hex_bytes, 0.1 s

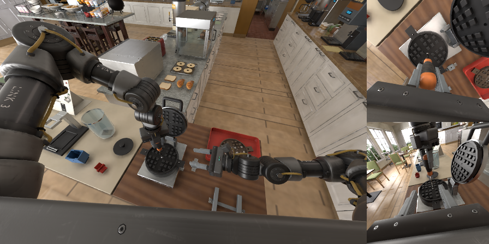R 49 514 215, -91 28 30, 31 0 95, 54. L -121 518 284, -1 100 -1, 93 2 36, 29. Base. Camera 1612, 0 78 63, 100 0 0

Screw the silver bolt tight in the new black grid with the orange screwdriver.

8008008008008008008307F580780180E811ACCFFD800800800
